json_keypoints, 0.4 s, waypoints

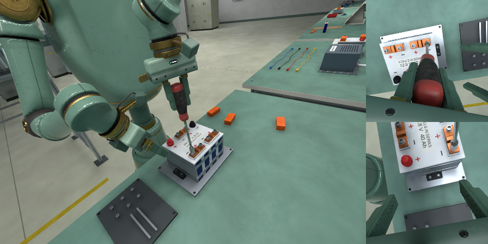R 347 -170 200, 1 50 -86, 100 -1 0, 94. L 398 -79 306, 8 0 -100, -41 -91 -3, 29. Base. Camera 680 -335 504, -61 55 -57, 73 66 -15
{"right": {"points": [345.6, -230.6, 303.2, 289.4, -169.3, 199.4, 403.6, -170.8, 199.6]}, "left": {"points": [388.0, -79.1, 425.1, 388.1, -102.0, 304.7, 408.3, -56.9, 306.3]}, "base": [0.0, 0.0, 0.000]}

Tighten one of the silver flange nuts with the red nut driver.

{"right": {"points": [345.2, -230.4, 303.2, 289.1, -169.1, 199.4, 403.3, -170.7, 199.6]}, "left": {"points": [387.5, -81.2, 424.8, 406.1, -99.1, 305.9, 387.4, -63.9, 304.4]}}
